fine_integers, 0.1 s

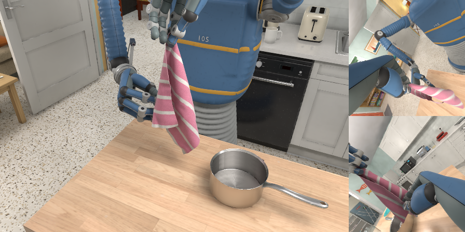R 702 73 222, 4 98 -17, 100 -4 0, 0, tips 26 65 198, 37 85 201, 6 81 199, -22 81 194. L 718 113 458, 30 -22 -93, 57 82 -1, 0, tips 26 -67 198, 36 -87 202, 8 -81 199, -22 -81 194. Camera 1427 462 737, -74 -36 -57, -43 90 1
70235,7284,22223,-13622,-13176,-11485,0,2555,6541,19795,3667,8497,20134,632,8114,19858,-2197,8058,19390,71751,11253,45777,8295,26448,-1687,0,2597,-6726,19801,3574,-8666,20166,757,-8131,19866,-2231,-8082,19367

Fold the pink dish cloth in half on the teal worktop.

70240,7285,22222,-13624,-13171,-11484,0,2976,9759,18484,3537,6169,19198,732,7418,19504,-2197,8115,19389,71740,11256,45788,8303,26451,-1685,0,3048,-9945,18506,3533,-6159,19220,819,-7401,19525,-2231,-8112,19368
